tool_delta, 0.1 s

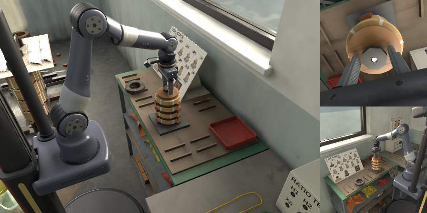R 8 665 964, 0 100 -1, -38 1 92, 52. Base. Camera 881, -3 62 78, 100 4 0

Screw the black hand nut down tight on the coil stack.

R500500500500500500478
